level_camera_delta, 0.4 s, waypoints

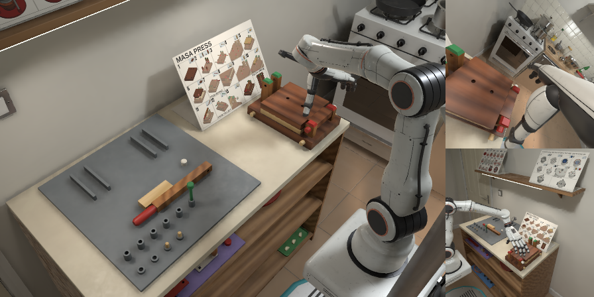R 353 905 1152, 3 100 -4, 72 1 69, 136, tips 11 -25 171, 38 203 138, 6 189 162, -23 178 154, -49 156 133. Base. Camera 1070, 0 71 71, 100 -1 0

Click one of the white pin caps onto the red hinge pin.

R498520499498496502500t500500500i500500500m500507498r500507498l499505498 B500500500
